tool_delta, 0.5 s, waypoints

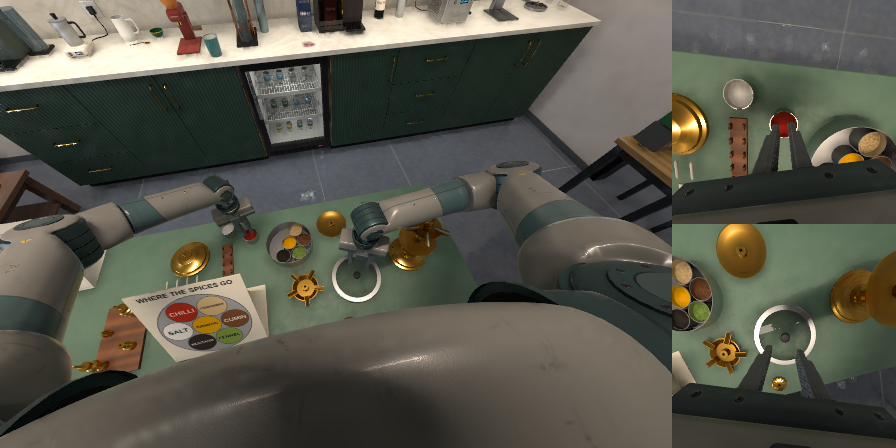R 76 696 258, 0 100 0, 98 0 -21, 44. L -355 794 424, 0 100 -1, 89 0 46, 16. Base. Head -12 60. Camera 865, 0 87 50, 100 0 0

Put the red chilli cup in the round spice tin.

R500500500 L501501510500500500500 B500500500
